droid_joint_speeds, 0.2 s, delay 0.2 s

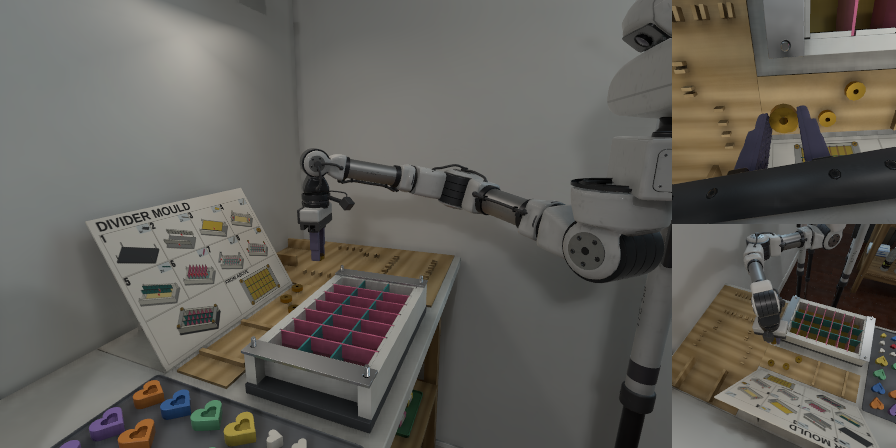R joints 47 97 -79 82 -84 102 -153, 814 -54 109, 0 0 -100, -17 99 0, 28. Torso joints 581. Base. Camera 401 711 397, 42 -88 -24, -91 -42 -3

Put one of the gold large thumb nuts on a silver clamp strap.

[0.21, -0.03, 0.08, 0.44, 0.04, 0.00, -0.16, 1.00, 0.003, 0.000, 0.000, 0.00]
